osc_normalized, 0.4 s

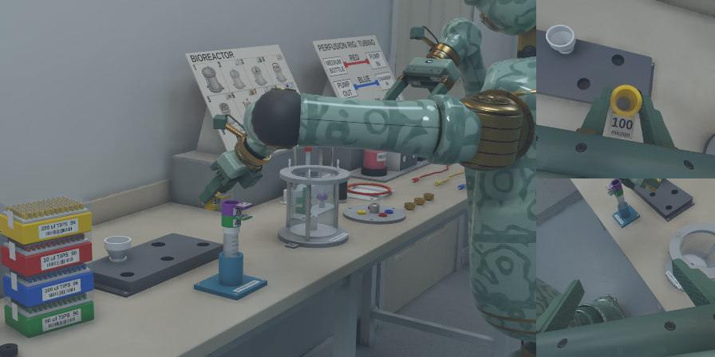R 377 -125 315, 27 71 -65, 92 -40 -5, 110. L 643 186 149, 69 -2 -72, -2 -100 0, 35. Base. Camera -327 1519 566, 52 -82 -23, -84 -54 2

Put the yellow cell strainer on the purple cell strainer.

[0.000, 0.000, 0.000, 0.000, 0.000, 0.000, -1.00, -0.338, 0.261, 0.311, 0.000, 0.000, 0.000, 0.99, 0.000, 0.000, 0.000]
